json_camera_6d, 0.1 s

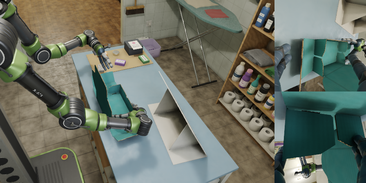R -77 111 1266, -68 -9 73, -67 47 -57, 126, tips 0 -75 145, 12 75 146, -12 73 147. L -181 -157 1410, 47 86 17, 34 0 -94, 118, tips 0 68 145, 12 -67 146, -12 -67 146. Base. Camera 1025, 6 -72 -69
{"right": {"position": [-0.077, 0.111, 1.266], "rotation": [0.291, 0.879, 0.378, -0.671, 0.470, -0.574], "gripper": 0.126, "thumb": [0.000, -0.075, 0.145], "index": [0.012, 0.075, 0.146], "middle": [-0.012, 0.073, 0.147]}, "left": {"position": [-0.181, -0.157, 1.410], "rotation": [0.812, -0.504, 0.295, 0.340, -0.002, -0.940], "gripper": 0.118, "thumb": [0.000, 0.068, 0.145], "index": [0.012, -0.067, 0.146], "middle": [-0.012, -0.067, 0.146]}, "base": [0.000, 0.000, 0.000]}

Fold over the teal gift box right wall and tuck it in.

{"right": {"position": [-0.078, 0.115, 1.270], "rotation": [0.327, 0.856, 0.401, -0.668, 0.509, -0.542], "gripper": 0.117, "thumb": [0.000, -0.072, 0.146], "index": [0.012, 0.052, 0.152], "middle": [-0.012, 0.078, 0.145]}, "left": {"position": [-0.179, -0.145, 1.417], "rotation": [0.812, -0.503, 0.295, 0.342, -0.001, -0.940], "gripper": 0.118, "thumb": [0.000, 0.068, 0.145], "index": [0.012, -0.067, 0.146], "middle": [-0.012, -0.067, 0.146]}, "base": [0.000, 0.000, 0.000]}
